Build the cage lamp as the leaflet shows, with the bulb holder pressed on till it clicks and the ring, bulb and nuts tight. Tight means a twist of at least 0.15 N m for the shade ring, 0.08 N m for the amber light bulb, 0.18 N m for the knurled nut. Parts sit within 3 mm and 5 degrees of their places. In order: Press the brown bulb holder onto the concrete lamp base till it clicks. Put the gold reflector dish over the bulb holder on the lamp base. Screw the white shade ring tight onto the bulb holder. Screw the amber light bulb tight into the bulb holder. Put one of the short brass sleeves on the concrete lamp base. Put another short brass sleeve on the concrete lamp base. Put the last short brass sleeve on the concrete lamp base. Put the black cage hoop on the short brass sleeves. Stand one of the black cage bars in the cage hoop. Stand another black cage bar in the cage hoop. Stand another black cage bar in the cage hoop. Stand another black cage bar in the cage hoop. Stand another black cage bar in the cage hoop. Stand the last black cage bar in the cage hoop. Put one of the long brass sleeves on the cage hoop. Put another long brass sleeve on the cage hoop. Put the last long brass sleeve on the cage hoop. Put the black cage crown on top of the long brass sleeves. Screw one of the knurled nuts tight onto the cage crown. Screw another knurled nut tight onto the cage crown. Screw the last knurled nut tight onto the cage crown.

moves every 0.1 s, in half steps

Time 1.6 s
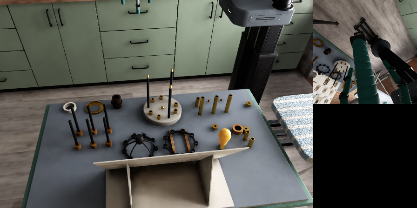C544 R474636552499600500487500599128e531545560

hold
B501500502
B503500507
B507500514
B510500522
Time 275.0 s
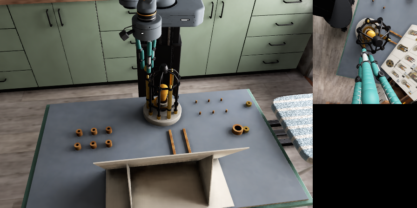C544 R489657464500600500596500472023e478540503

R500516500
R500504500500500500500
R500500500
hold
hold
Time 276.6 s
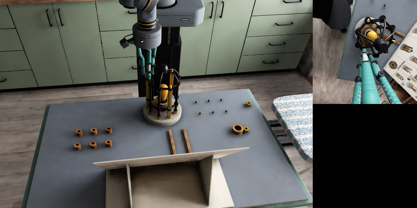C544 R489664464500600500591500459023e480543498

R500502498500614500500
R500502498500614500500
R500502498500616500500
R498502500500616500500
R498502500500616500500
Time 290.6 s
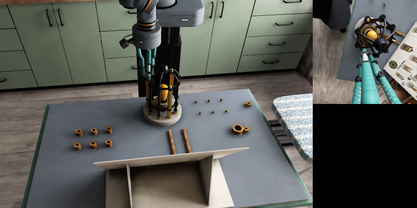C544 R489664464500600499592499460023e480543498

R500502500500614500500
R500502500502618500500
R502502500502616500500
R502502500500616500500e500502500
R502502500500616500500
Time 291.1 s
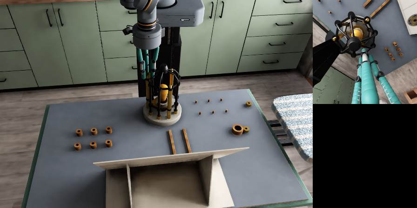C544 R489664464500600499507499400023e480543497

R500502500500618498500
R502502498500618498500
R502502498500616500500
R502502498500616500500
R500502498500616498500
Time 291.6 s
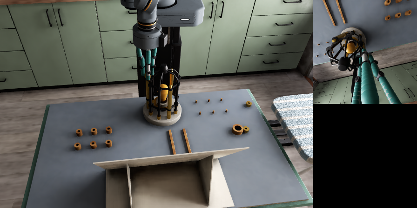C544 R489665464500600499414500449023e481542496

R500502498500616498500
R500502498500618498500
R500502498500618500500
R500502498500616500500
R500502498500616500500
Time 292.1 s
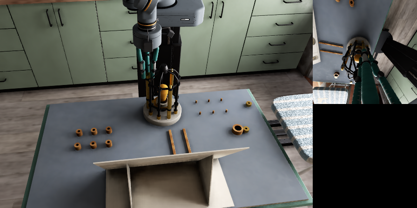C544 R489665464500600500415500553023e482541495

R500502498500618500500
R500502500500618500500e500500500
R500502500500618500500
R500502500500616500500
R500502500500616500500
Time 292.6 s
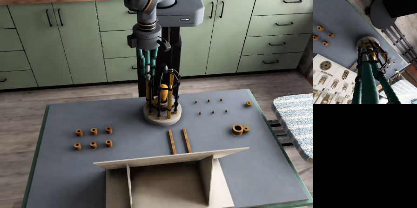C544 R489665464500600500509500600023e483541494

R500502500500618500500
R500502500500618500500
R500502500500616500500
R500502500500608500500
R500502500500568500500
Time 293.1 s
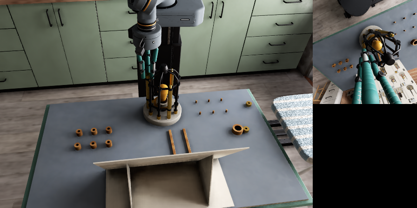C544 R489665463500600500592500539023e485540493

R500502502500524500500
hold
hold
R500502502500500500515
R500502502500500500507
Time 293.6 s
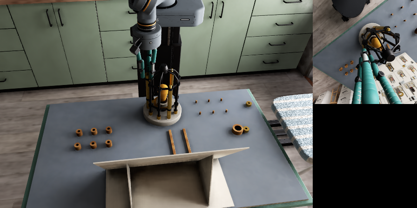C544 R489665464500600500596500528026e485540493

R500502502500498500500
hold
R500500498500492500500
R500498498500452500500
R500498500500408500500
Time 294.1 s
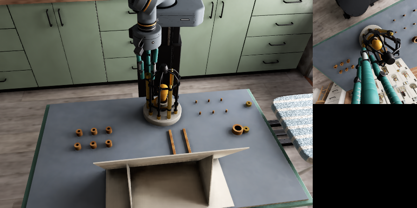C544 R489665463500600500586500552030e485540493

R500498502500386500500
R500500500500384500500
R500500498500384500500
R500500500500384498500
R500500500500384498500e486506509
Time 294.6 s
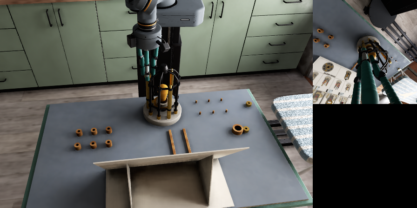C544 R489665464500600499494501600031e483540494

R500500500500384500500
R498500500500384500500
R500500500500384500500
R502500500500384500500
R500500500500384500500
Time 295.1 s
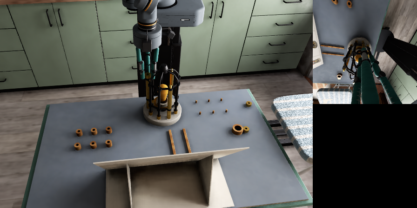C544 R489665464500600499413500549030e482541496

R500500500500384500500
R500500500500384500500
R500500500502384500500
R500500500502384500500
R500500500500382500500
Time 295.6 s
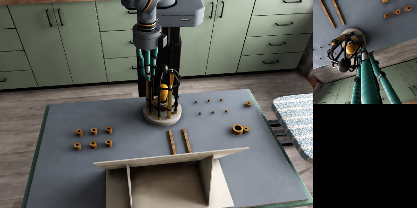C544 R489665464500600499423500436030e481542496

R500500500500382500500
R500500500500384500500
R500500500500384500500
R498500500500384500500
R500500500500384500500
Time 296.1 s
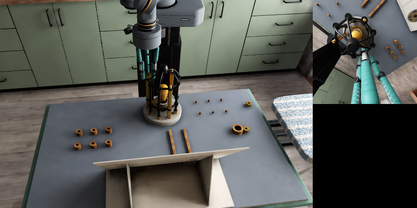C544 R489665464500600499522499402030e480542497

R500500500500384500500
R500500500500384500500
R500500498500384500500
R500500500498392500488
R500500500498432500500
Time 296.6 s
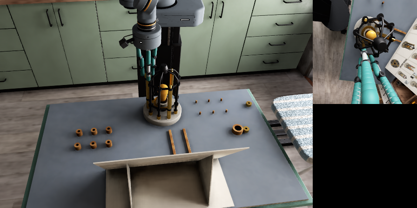C544 R489665464501600499595499468026e480543497

R500500500500476500500
hold
hold
R500500500500500500494
R500500500500508500500
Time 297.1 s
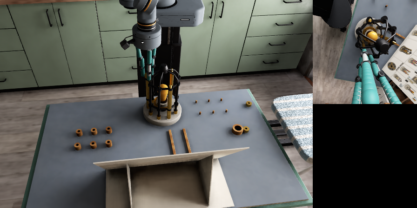C544 R489665464501600499596499473023e480543497

R500502500500550500500e497502505
R500502500500594500500
R500502500500612500500
R500502500500616500500
R500502500500616500500
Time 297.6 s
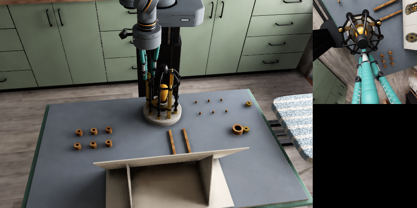C544 R489665464500600499547499412023e480543497

R500502500500616500500
R500502500500618500500
R500502500500618500500
R500502500500616500500
R500502500500616498500
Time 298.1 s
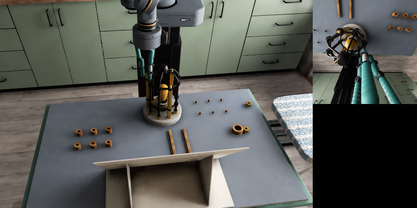C544 R489665464500600499434499425023e481542496

R502502500500616498500
R502502500500616500500e500502500
R502502500500618500500
R502502500500618498500
R502502500500616498500
